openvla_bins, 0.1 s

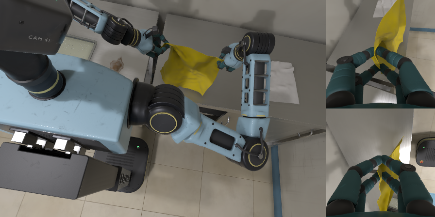R 245 -188 745, -10 -3 100, -32 95 0, 0, tips 18 -3 132, 19 7 134, -19 8 132, -19 -4 132. L 1 -243 749, 72 4 70, 9 99 -15, 0, tips 20 -2 130, 19 -14 130, -19 -7 131, -19 3 131. Camera 1822, 9 -35 -93

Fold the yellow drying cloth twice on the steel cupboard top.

128 128 128 128 128 128 0 128 128 128 128 128 128 128 128 128 128 128 128 128 128 128 128 128 128 1 128 128 128 128 128 128 128 128 128 128 128 128
